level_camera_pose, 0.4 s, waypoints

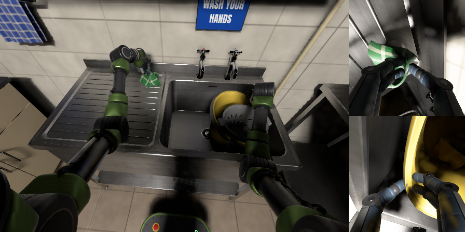R 465 634 616, 5 91 40, -90 22 -39, 8, tips 0 -8 145, 12 18 146, -12 16 146. L -158 529 774, 22 90 38, 45 -44 78, 4, tips 0 11 146, 12 -11 147, -12 -10 147. Camera 1513, 0 78 63, 100 0 0
R616659404505591540410522461008t500500500i500500500m500500500 L460632444522590538545456578004t500500500i500500500m500500500

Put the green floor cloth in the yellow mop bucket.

R616659404505591540411522461000t500513494i500489497m500491497 L460630443522590538545456578000t500494500i500509500m500510500
